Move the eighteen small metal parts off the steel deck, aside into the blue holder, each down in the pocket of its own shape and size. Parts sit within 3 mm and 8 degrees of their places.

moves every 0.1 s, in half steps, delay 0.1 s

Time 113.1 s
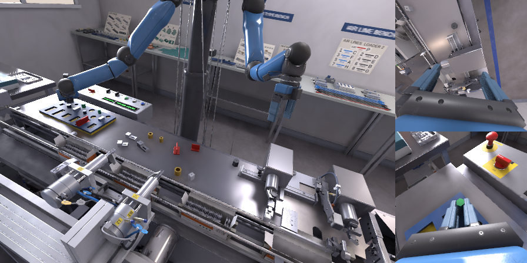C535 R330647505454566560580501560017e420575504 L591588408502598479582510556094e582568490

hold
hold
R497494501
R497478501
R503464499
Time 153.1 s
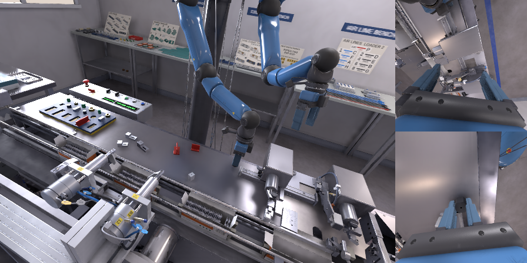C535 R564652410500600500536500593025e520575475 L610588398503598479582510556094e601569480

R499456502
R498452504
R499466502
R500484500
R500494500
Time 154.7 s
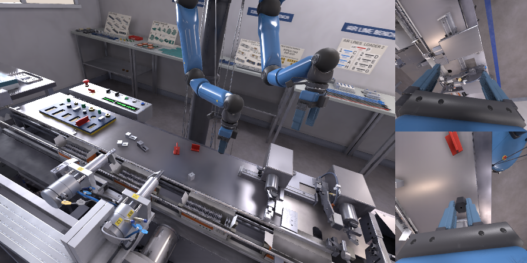C535 R544639417501600500541499591025e506586488 L610588398503598479582510556094e601568480

R403496531502520501500
R399498529504520502500
R396498530504520502500
R396498532502520501500
R397500534502520501500
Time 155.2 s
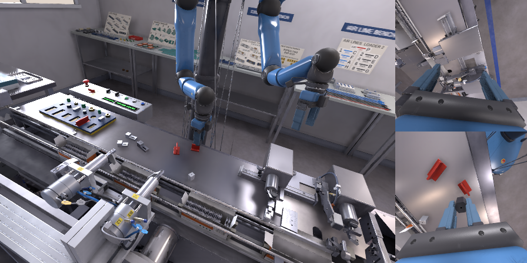C535 R516638426501600502557497582025e494592501 L610588398502598479582510556094e601568480

R398502535503520499500
R401502534503520499500
R401502534502520501500
R402502532502520501500
R402500532500520500500
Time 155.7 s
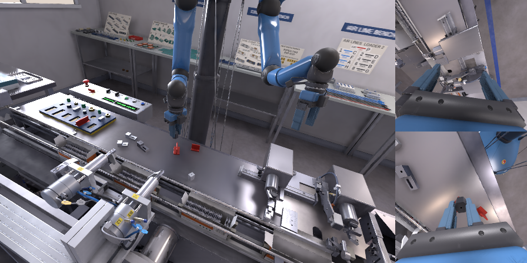C535 R488639435503600503571495570025e488594512 L610588398503598479582510556094e601568480

R399500533500520500500
R400502532503520499500
R402502532503520499500
R401500530500520500500
R400498532500520500500
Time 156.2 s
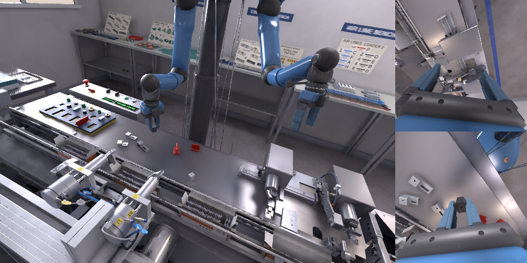C535 R462639444506600503583493555025e486595516 L610588398503598479582510556094e601569480

R399496533502520501500
R399498533502520501500
R396498532501520498500
R396498530501520498500
R396498530500520500500
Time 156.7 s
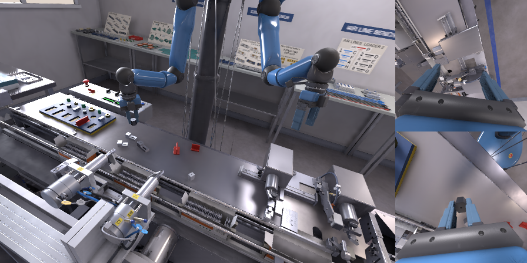C535 R435639454508600502592492539025e480594513 L610588398502598479582510556094e601569480

R398500531500520500500
R397500533498520499500
R397502533498520499500
R398504531500518500500
R398504531500514500500
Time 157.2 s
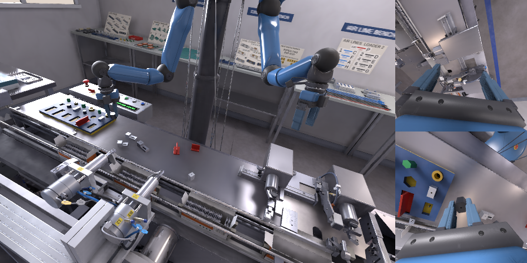C535 R407639463510599499597490521025e467591508 L610588398503598479582510556094e601569480

R396506530500512500500
R401508530500508500500
R421514524499504502500
R447518516
R473514507
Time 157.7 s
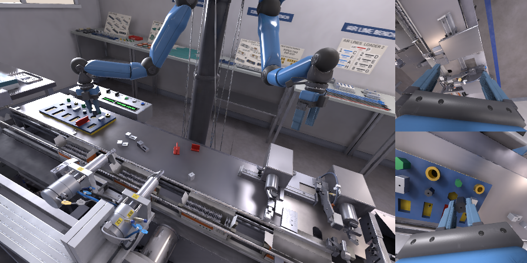C535 R381642471511599498599489511025e448584504 L610588398503598479582510556094e601569480

R493510501
R501506498
R503504499
R502502501
hold
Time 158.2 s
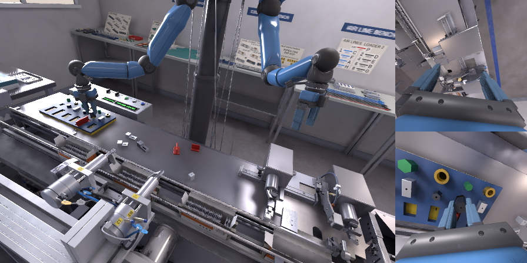C535 R378645472510599498599490511025e446582504 L610588398503598479582510556094e601569480

hold
hold
R500502500500502500500
R500506500502504501500
R497506503
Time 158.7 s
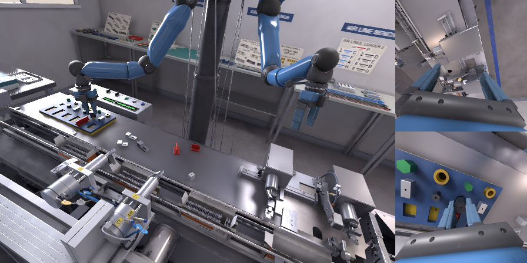C535 R378646472510599498599490511025e446582504 L610588398503598479582510556094e601568480

R494506504501502503500
R499512502505500513500
R502518501510500522500
R502516501506500516500
R500504500
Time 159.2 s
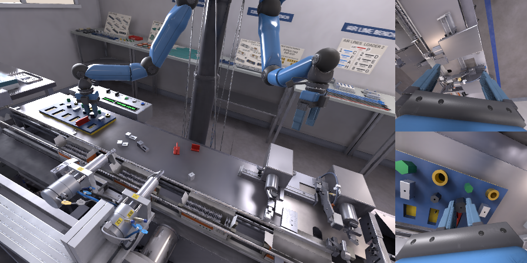C535 R378649472501600502600498509025e450584504 L610588398502598479582510556094e601569480

hold
hold
R499502502502500501514
R499502502502500501511
hold
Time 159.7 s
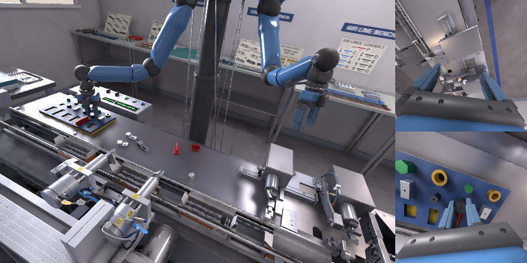C535 R378649472499600502600501510025e451585504 L610588398503598479582510556094e601568480

hold
R500496500
R503480499
R506464496
R526462486
